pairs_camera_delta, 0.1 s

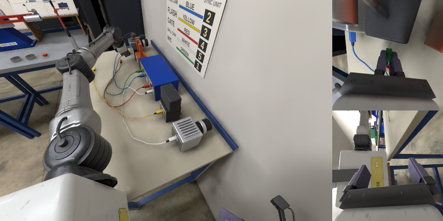R 140 267 286, -84 -28 46, 31 46 84, 94. L -274 -399 845, 14 16 98, 36 91 -20, 13. Base. Head 69 52. Camera 1271, 0 -62 -78

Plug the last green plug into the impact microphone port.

R: position x=+0 y=+0 z=+0 | L: position x=+6 y=-2 z=+1 rotation rx=-0.5 ry=+0.3 rz=+0.4 grip=-13 | base forward=+0 left=+0 turn_left=+0.0 | head pan=-0.1 tilt=+0.0
